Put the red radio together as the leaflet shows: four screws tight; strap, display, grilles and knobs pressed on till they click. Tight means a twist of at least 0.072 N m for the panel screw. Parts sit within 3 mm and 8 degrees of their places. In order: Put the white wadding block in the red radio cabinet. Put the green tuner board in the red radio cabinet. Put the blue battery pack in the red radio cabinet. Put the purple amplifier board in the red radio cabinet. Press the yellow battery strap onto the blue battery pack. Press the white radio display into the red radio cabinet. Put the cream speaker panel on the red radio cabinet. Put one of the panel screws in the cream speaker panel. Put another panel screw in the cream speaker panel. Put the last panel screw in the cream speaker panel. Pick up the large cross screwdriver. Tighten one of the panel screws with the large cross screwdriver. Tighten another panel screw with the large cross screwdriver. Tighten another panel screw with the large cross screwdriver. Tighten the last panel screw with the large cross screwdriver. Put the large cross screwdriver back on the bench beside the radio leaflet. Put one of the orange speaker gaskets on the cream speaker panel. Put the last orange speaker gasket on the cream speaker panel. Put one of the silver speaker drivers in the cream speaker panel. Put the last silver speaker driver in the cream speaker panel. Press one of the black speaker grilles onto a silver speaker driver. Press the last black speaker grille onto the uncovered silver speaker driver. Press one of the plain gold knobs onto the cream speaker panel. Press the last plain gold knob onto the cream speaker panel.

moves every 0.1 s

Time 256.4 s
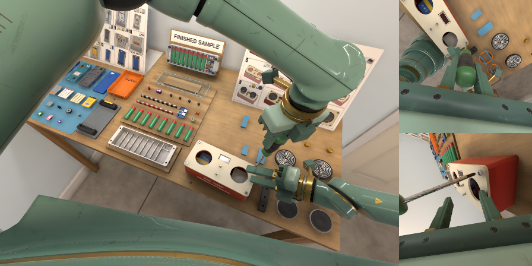C558 R538637299420543541538590480049e629569245 L546601308499600501596501527029e481517311

L501501499500500500500
L502502498
L502506498
L501509499500501500500
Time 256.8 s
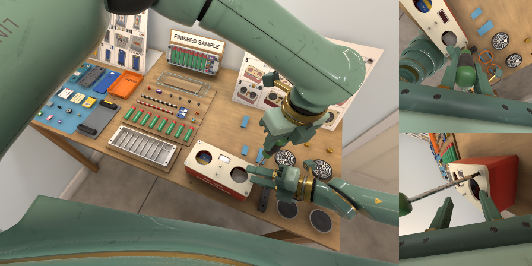C558 R538637299420543541538590480049e629569245 L547603307499600501596501527029e482518311

L500506500500508500500
L499505500500518500500
L499505500499533500500
L499505501499545500500
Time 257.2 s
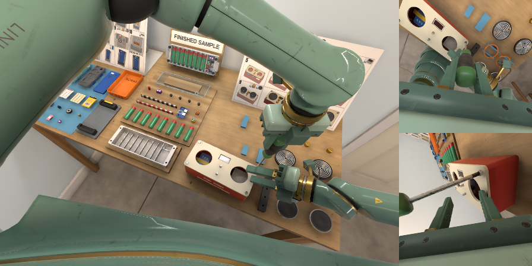C558 R538637299420543541538590480049e629569245 L546603307499600501600501491029e481521312

L499505501499550500500
L499505501499551500500
L499505501499551500500
L499505501499552500500
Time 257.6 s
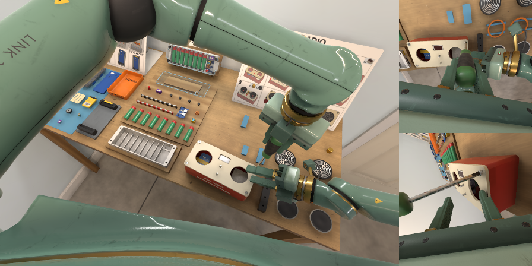C558 R538637299420543541538590480049e630569245 L546603307499600501565502424029e478528315

L500505501499552500500
L500504502499551500500
L500504502499552500500
L501504502499551500500
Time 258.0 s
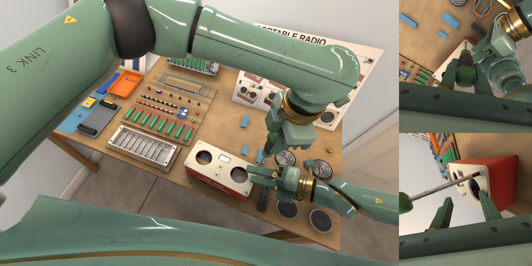C558 R538637299420543541538590480049e630569245 L546603308498600501493501400029e476536316

L501504501499551500500
L501504501499552499500
L501504501499552499500
L502504501499551499500
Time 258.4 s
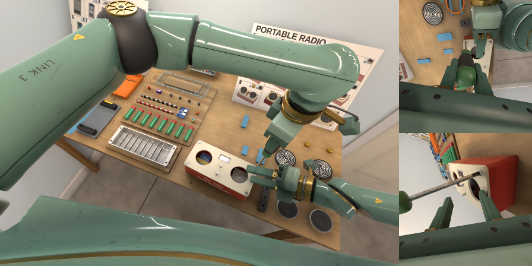C558 R538637299420543541538590480049e630568245 L546603308498600501425499434029e476542317

L502504500499551499500
L502504500500551499500e498522498
L502504500499552499500e499522497
L502503500499552499500e499520497
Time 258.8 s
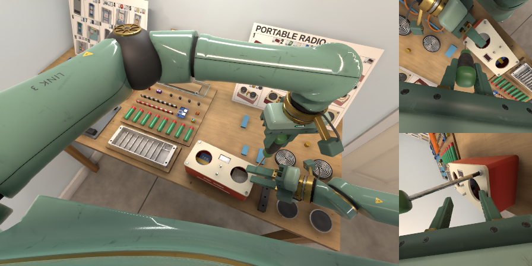C558 R538637299420543541538590480049e630569245 L546603308498600501400498505029e476549315

L502503500499552499500
L502503500499551499500
L502503499499551499500
L502503499499551498500
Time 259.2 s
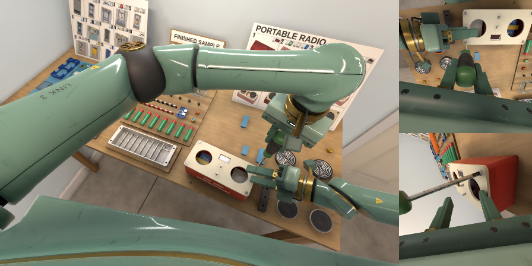C558 R538637299420543541538590480049e630568245 L547603308497600501432497573029e477555314

L501503499499551498500
L501502499499548498500e499519494
L501497500499530498500
L501492500500507498500
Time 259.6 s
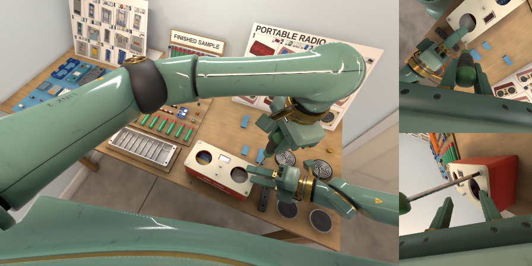C558 R538637299419543541538590480049e629569245 L547603308498600501480499598029e477560312

L501493500500480498500
L500497500500458500500
L499500500500450500500
L499500500500448499500
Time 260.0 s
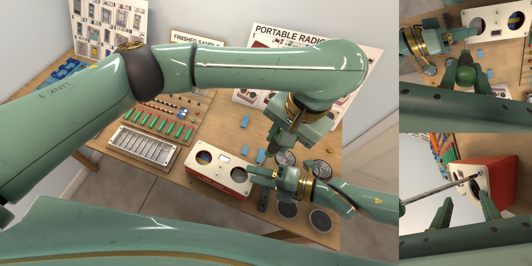C558 R538637299419543541538590480049e629569245 L547602308499600501427499568029e476555314

L499499500500447500500
L500499500500448500500
L500500500500448500500e501488502
L499500500500448500500
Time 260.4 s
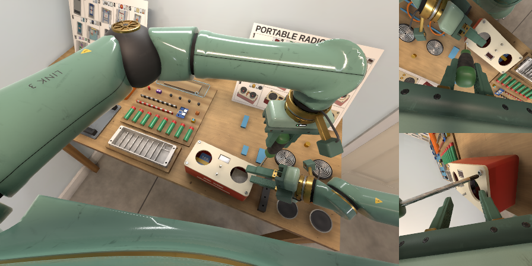C558 R538637299419543541538590480049e629569245 L547602307499600500400499495029e476548316

L499500500500447500500
L499499500501448500500
L499499500500448500500
L500500500500447499500
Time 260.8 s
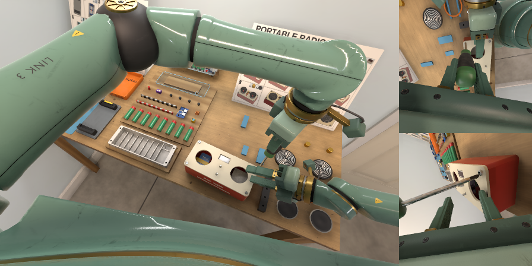C558 R538637299419543541538590480049e629569245 L547602307499600500435500424029e476541316

L500500500500447499500
L499500499500448500500
L499499500500448500500
L499499500500448500500
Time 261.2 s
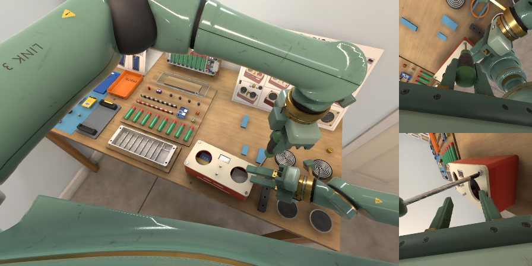C558 R538637299419543541538590480049e629569245 L547602307499600501509501400029e477533316

L499500500500448500500
L499500500501447500500
L499500500501447500500
L499500500500447499500
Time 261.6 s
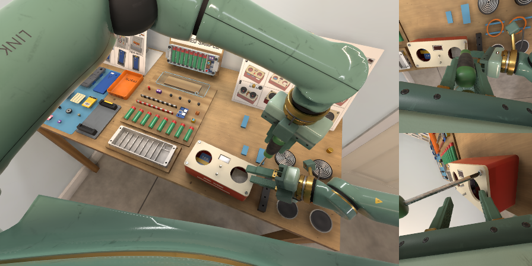C558 R538637299419543541538590480049e629569245 L547602307499600501578501438029e479526314

L499499501500447499500
L499499501501448500500
L499499500501448500500e503491496
L499499500500452500500
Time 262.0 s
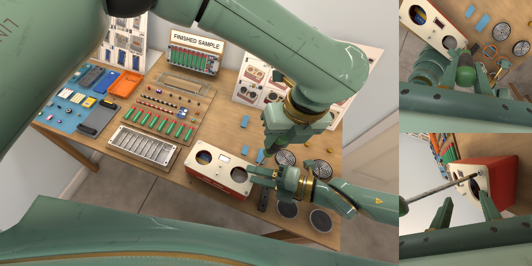C558 R538637299419543541538590480049e629568245 L546601307499600501599501512029e481519312

L499500501500470500500
hold
hold
L500500500500500500500
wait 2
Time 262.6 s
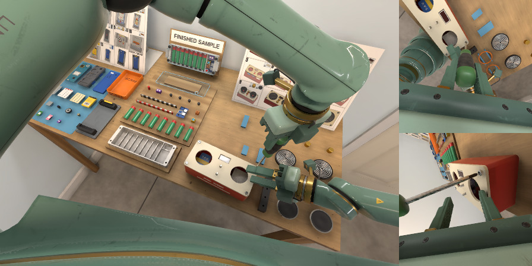C558 R538637299420543541538590480049e630568245 L546601307499600501595501530029e482517311

L500501499
L500504499
L500506499
L500507500500504500500
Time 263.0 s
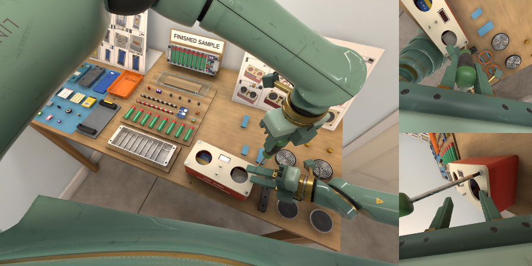C558 R538637299420543541538590480049e630568245 L547603307499600501596500529029e482518311

L499506500499522500500
L499506500499542500500
L499506501499551500500
L499506501498553500500
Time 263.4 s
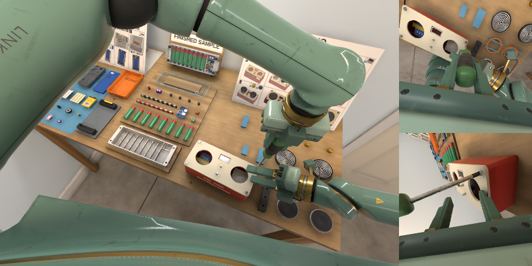C558 R538637299420543541538590480049e630568245 L546603307499600501595501468029e480523313

L499506501498554500500
L500506501499554500500
L500506501499554500500
L500506501499553500500
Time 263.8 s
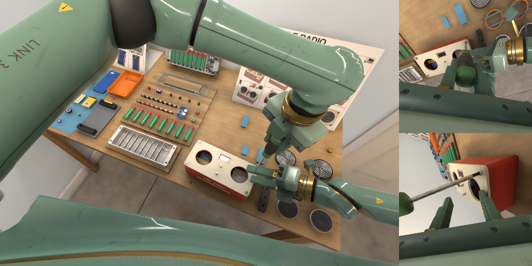C558 R538637299420543541538590480049e630568245 L546603307498600501542502409029e478531316

L500505501498553500500
L501505502498553500500
L501505501498553499500
L501505501499553499500
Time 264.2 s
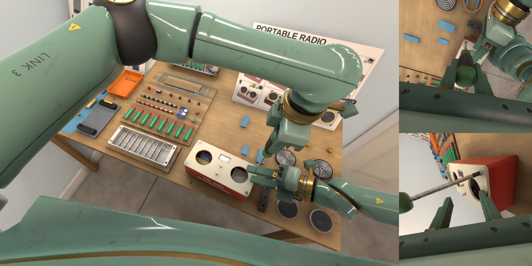C558 R538637299420543541538590480049e630568245 L546603308498600501465500406029e476538316

L501505501499554499500
L502505501498554499500
L502505500499553499500
L502505500499553499500
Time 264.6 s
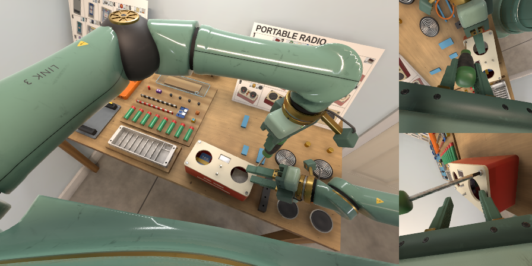C558 R538637299420543541538590480049e630568245 L546603308498600501408499461029e476545316

L502505500499553499500
L502505500498553499500
L503504499498553499500
L502504499499553499500
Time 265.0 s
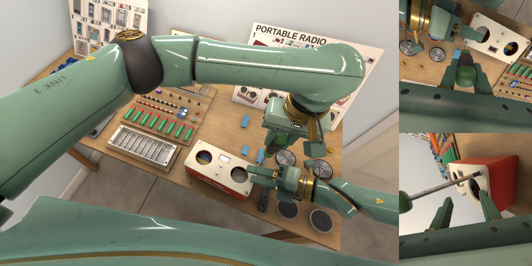C558 R538637299420543541538590480049e630568245 L547603308497600501408497539029e477551315

L502504499499553498500e498523494
L502504499498553499500e498524493
L502504499498553499500
L501503499498550498500
